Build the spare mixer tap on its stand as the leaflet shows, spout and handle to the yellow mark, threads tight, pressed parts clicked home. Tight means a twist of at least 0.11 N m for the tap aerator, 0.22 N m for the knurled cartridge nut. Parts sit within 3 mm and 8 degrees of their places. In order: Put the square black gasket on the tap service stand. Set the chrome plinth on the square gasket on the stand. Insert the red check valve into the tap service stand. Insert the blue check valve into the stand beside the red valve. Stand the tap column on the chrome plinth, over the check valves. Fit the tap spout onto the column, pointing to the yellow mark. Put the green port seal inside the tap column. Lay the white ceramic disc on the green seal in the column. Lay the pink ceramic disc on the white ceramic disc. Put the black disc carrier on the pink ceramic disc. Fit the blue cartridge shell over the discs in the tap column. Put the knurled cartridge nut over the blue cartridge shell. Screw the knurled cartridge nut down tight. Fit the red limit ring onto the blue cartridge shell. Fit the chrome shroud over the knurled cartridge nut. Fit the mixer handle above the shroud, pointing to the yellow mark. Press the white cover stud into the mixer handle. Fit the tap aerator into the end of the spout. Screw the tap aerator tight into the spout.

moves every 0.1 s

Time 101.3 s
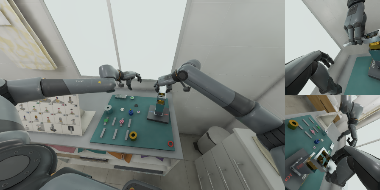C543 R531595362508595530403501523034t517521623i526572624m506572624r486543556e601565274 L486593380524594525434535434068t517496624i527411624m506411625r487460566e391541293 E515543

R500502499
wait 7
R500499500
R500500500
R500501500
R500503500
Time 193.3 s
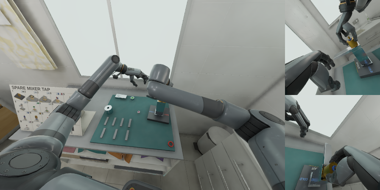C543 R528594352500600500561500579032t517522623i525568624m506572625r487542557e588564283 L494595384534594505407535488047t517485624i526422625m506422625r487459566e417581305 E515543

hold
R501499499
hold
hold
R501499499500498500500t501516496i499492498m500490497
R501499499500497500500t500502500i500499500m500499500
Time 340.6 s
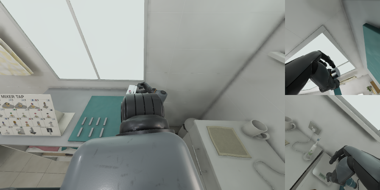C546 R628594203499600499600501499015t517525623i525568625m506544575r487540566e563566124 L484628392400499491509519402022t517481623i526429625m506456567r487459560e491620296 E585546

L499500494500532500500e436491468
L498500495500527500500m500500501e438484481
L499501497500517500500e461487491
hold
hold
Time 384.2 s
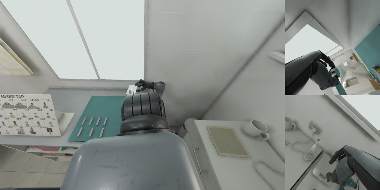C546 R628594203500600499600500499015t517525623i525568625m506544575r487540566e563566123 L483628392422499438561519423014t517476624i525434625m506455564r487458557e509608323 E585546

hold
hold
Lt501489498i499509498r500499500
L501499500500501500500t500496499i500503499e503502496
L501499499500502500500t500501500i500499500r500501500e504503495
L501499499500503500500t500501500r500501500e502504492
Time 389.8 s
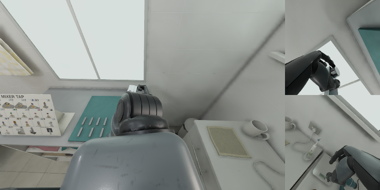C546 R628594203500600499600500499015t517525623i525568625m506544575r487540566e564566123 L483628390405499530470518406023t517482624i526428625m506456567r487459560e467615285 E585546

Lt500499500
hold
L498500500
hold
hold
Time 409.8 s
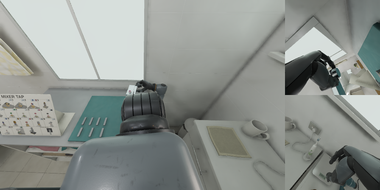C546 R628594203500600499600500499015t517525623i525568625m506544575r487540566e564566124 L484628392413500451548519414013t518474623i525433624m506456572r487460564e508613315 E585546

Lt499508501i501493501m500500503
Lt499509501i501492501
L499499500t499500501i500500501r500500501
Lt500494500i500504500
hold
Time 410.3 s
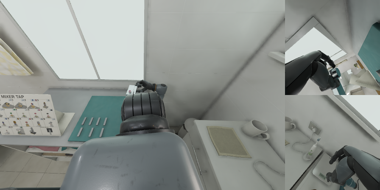C546 R628594203500600499600500499015t517525623i525568625m506544575r487540566e563566123 L484628392413499451548519414021t517479624i526428625m506456575r487460566e508613315 E585546

L500500500500499500500t499493500i499506500
Lt499495500
L500499500500499500500t499495500i499505500
Lt500496499i500504499
L500499500500499500500t500488496i499511496m500500497r500500498
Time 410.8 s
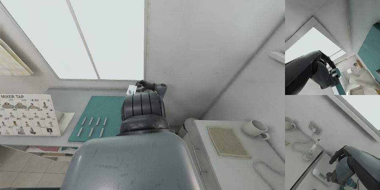C546 R628594203500600499600500499015t517525623i525568625m506544575r487540566e563566123 L484628392414499450549519415014t517475624i525432625m506456575r487460566e508613315 E585546

Lt501480494i498518494r500500497
L500500500500496500500t501478493i498520493m500500497
L501499500500493500500m500500497r500500497
L501499500500491500500m500500497r500500497
L502499500500491500500m500500497
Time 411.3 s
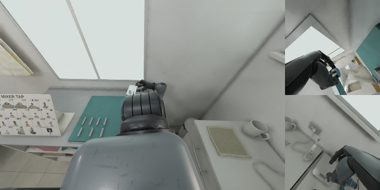C547 R628594203500600499600500499015t517525623i525568625m506544575r487540566e563566123 L485628392418499442557519420012t517473623i525433625m506456570r487460562e511610320 E585546

Lm500500497r500500497
L501499499500498499500
Lm500500497r500499497
hold
Lm500500497r500499498
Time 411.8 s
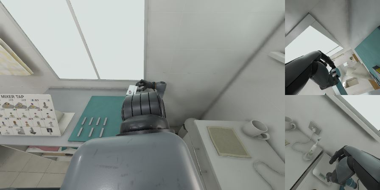C546 R628594203500600499600500499015t517525623i525568625m506544575r487540566e564566123 L485628392421500438560519423012t517473623i525434624m506456566r487459558e512608322 E585546

hold
Lt502484495i499516495r500499499
Lt500494499i499506499m500500501
Lt500501500i500499500r500500501
Lt500501500i500499500r500501501
Lt500502500i500498500
Lt499503500i500498500
Lt499507500i500496500m500500501r500500501
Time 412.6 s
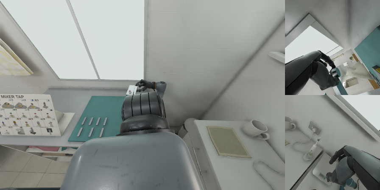C546 R628594203500600499600500499015t517525623i525568625m506544575r487540566e563566123 L485628392421500438561519423016t518476623i526430625m506456566r487459558e512608322 E585546

Lt499509500i501494500m500500505r500501504
Lt499508500i501493500m500500506r500501506
Lt500504500i501493500m500500506r500501506
Lt500501500m500500505r500500505
Lt500499500
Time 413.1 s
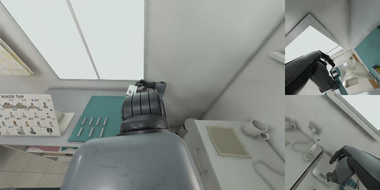C546 R628594203500600499600500499015t517525623i525568625m506544575r487540566e563566123 L485628392421500438561519423028t517484623i526422625m506456573r487460565e512608322 E585546

Lt500498500i500501500
Li500502500
Lt500499500i500503500
hold
Li500502500
Lt500503500i500499500
L505500503
L513499507t500502500
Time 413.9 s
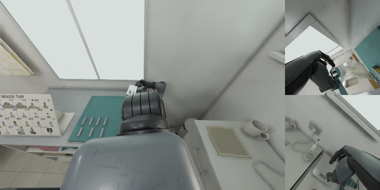C546 R628594203500600499600500499015t517525623i525568625m506544575r487540566e564566123 L486628392421500438561519423027t517484623i526423625m506456574r487460566e513607323 E585546

L524496506500503500500
L533492501501506498500
L537480494505508492500e519509478
L537466489509508485500e528511467
L535459486511508482500e535506465
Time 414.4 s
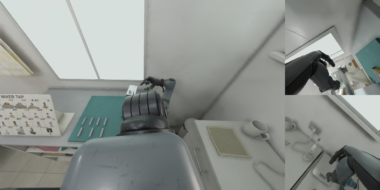C547 R628594203500600499600500499015t517525623i525568625m506544575r487540566e563566123 L503620392416514448554518418028t517484623i526423625m506456574r487460566e523608317 E585546

L533458487512507481500e534500471
L532459488511507480500
L531460489510507480500
L526467491508506484500e526490486
L518476493505504489500e525489488
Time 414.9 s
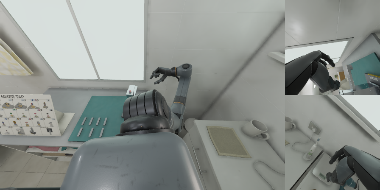C546 R628594203500600499600500499015t517525623i525568625m506544575r487540566e564566123 L520601387422552465549516414028t517484623i526423625m506456574r487460566e539606305 E585546

L510487496503502494500e516492492
hold
hold
hold
hold
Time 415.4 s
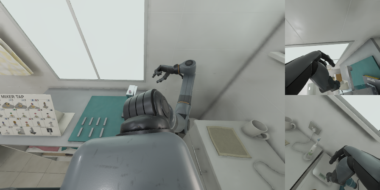C546 R628594203500600499600500499015t517525623i525568625m506544575r487540566e564566123 L522598386424557468548515414028t517484623i526423625m506456574r487460566e543604303 E585546

L500499499
L499500499
L494508502498499504500
L487517505496497508500
L478528509493495514500
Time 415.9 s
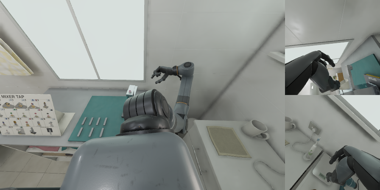C546 R628594203500600499600500499015t517525623i525568625m506544575r487540566e563566124 L519601387422551464549516414028t517484623i526423625m506456574r487460566e541605304 E585546

L470537512491493519500
L466543513489492521500
L464543512489492521500
L463540512489492518500
L461537511490492515500
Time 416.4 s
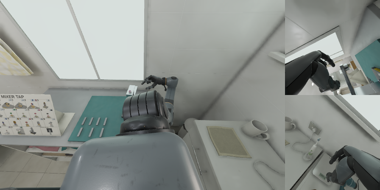C546 R628594203500600499600500499015t517525623i525568625m506544575r487540566e563566123 L501621392417511446555519419028t517484623i526423625m506456574r487460566e527607316 E585546

L463525506493493510500
L466514500496494504500
L474506496499496501500
L484502494
L493501495
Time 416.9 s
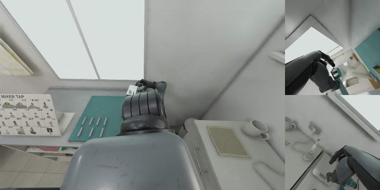C546 R628594203500600499600500499015t517525623i525568625m506544575r487540566e564566123 L486628392421499438561519423028t517484623i526423625m506456574r487460566e519607322 E585546

hold
L500500500i500501500
hold
hold
Lt500498500i500502500
Lt500495500i500505500
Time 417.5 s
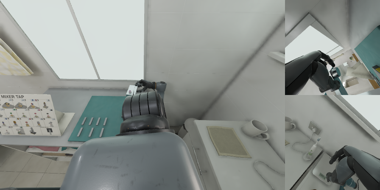C546 R628594203500600499600500499015t517525623i525568625m506544575r487540566e563566123 L485628392421500438560519423028t517484623i526423625m506456574r487460566e518608321 E585546

hold
Lt500496500i500505500
Lt500496500i500505500
Li500505500
Lt500496500i500505500
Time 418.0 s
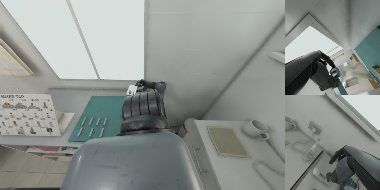C546 R628594203500600499600500499015t517525623i525568625m506544575r487540566e563566123 L485628392421500438560519423019t517478624i526429625m506456574r487460566e518608321 E585546

Lt500496500i500505500
Lt500496500i500501500
Lt500495500
Lt499495500i500499500
Lt499495500
Lt499495500
Lt499494499
L499499500t499497499i499504499
Lt499493498i499509498m500500499r500500499
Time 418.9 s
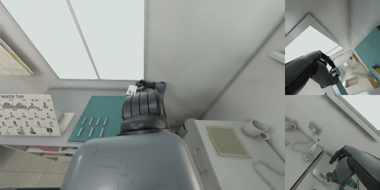C546 R628594203500600499600500499015t517525623i525568625m506544575r487540566e563566123 L485628392421500438561519423013t518472624i526429625m506456574r487460566e518608321 E585546

Lt500489497i499513497m500500497r500500497
Lt500488497
Lt500487497i499512497m500500497r500500497
L501499499m500500497r500500497
Lm500500497
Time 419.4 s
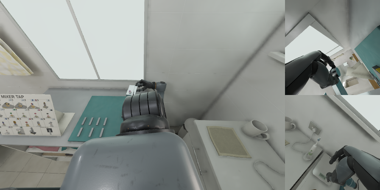C546 R628594203500600499600500499015t517525623i525568625m506544575r487540566e563566123 L485628392421500438560519423011t518472624i525431625m506456571r487460562e518608320 E585546

L502499499m500500497r500500497
hold
Lm500500497r500500497
hold
hold
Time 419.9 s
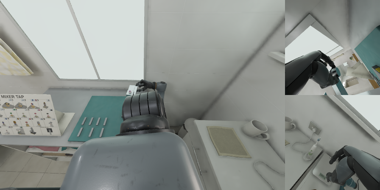C546 R628594203500600499600500499015t517525623i525568625m506544575r487540566e563566123 L486628392421500438560519423011t518472624i525431625m506456566r487460558e518608320 E585546

Lm500499498r500499499
hold
hold
Lm500500499r500499499
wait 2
Lt500493498i499507498
Lt500499500i500501500
Lt500501500i500499500r500500501
Lt500502500i500498500
Lt499502500i500498500
Lt499503500i500497500
Lt499511500i501492500m500501504r500501503
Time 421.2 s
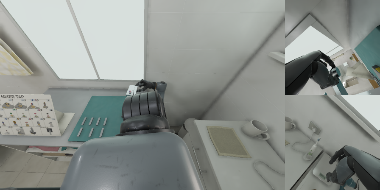C546 R628594203500600499600500499015t517525623i525568625m506544575r487540566e563566123 L486628392421500438560519423016t518474624i526428625m506455564r487458558e518608320 E585546

Lt499514499i501489500m500500506r500501505
Lt499514499i501489500m500499507r500502506
L500500500t500505499i501492499m500500506r500501506
Lt500499500i500498500m500500505
Li500504500
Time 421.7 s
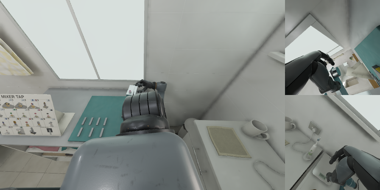C546 R628594203500600499600500499015t517525623i525568625m506544575r487540566e563566123 L486628392421500438560519423034t517486623i527416625m506456573r487460566e518608321 E585546

Li500507500m500500502
Lr500500501
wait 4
Li500501501
hold
hold
Li500501500
hold
hold
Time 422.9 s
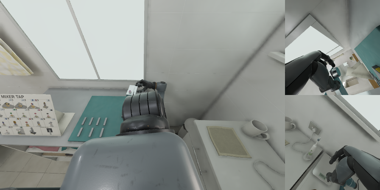C546 R628594203500600499600500499015t517525623i525568625m506544575r487540566e563566123 L486628392421500438560519423029t517485624i526423625m506456574r487460567e518608321 E585546

L506499504t499503500i500497499
L514499507t500507500i501492499
L525496506500503499500
L533491501501506497500i500495500
L537478494506508492500e522508475
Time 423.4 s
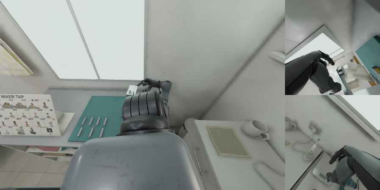C547 R628594203500600499600500499015t517525623i525568625m506544575r487540566e563566123 L498625394418503443556518419039t517491624i527415625m506456575r487460567e523605322 E585546

L536466488510508486500e525510466
L535459486511508482500i500501500e526506468
L533458487511508480500e525500474
L532458488511507480500e526495479
L530461489510507481500
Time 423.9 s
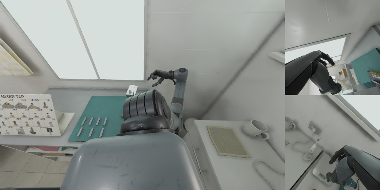C546 R628594203500600499600500499015t517525623i525568625m506544575r487540566e564566123 L516605388419543460550516415039t517492624i527416625m506456575r487460567e537607307 E585546

L524469491508505484500
L517477494505504489500
L508488497502502494500
hold
hold
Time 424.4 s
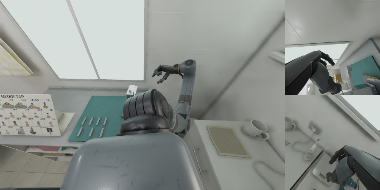C546 R628594203500600499600500499015t517525623i525568625m506544575r487540566e564566123 L522597386425557468548514414039t517492624i527416625m506456575r487460567e544604303 E585546

hold
hold
hold
hold
L500500500
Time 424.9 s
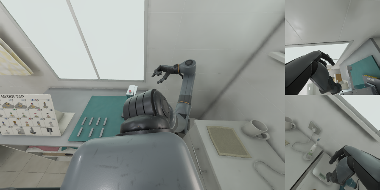C546 R628594203500600499600500499015t517525623i525568625m506544575r487540566e563566123 L522598386424557467548515414039t517492624i527416625m506456575r487460567e543604303 E585546

hold
hold
hold
hold
hold
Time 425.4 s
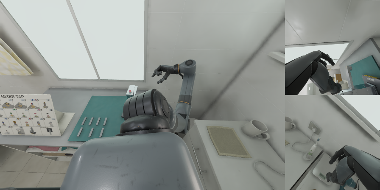C546 R628594203500600499600500499015t517525623i525568625m506544575r487540566e563566123 L522598386424557467548515414039t517492624i527416625m506456575r487460567e543604303 E585546

done
